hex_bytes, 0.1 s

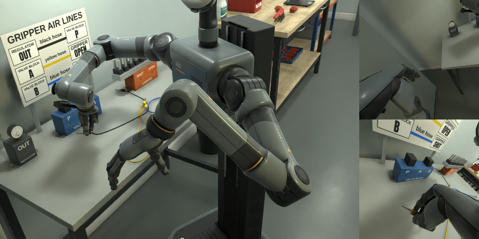R -406 746 1144, -9 99 -11, -3 10 99, 9, tips 16 33 123, 24 58 125, 6 59 124, -14 43 56. L -127 549 643, 0 100 0, 100 0 10, 96, tips 17 13 122, 29 -106 123, 6 -107 125, -18 -107 121. Base. Camera 1687, -3 53 85, 100 6 0

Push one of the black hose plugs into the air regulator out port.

800800800800800800FFF80080080080080080080080080080080080080080080080080080000080080080080080080080080080080080080086A801860
